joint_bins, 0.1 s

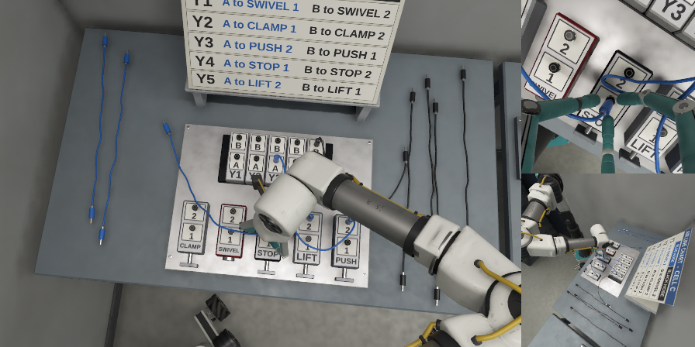R joints 80 110 -106 122 -97 64 -35, 230 -452 75, 2 7 -100, -69 -72 -7, 23, tips 0 -18 200, 17 9 199, -15 9 200. Torso joints 435. Base. Camera 148 -366 1083, 19 -15 -97, -64 -77 -1

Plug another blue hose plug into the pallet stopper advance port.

128 128 128 128 128 128 128 19 128 128 128 128 128 128 129 128 128 128 128 128 128
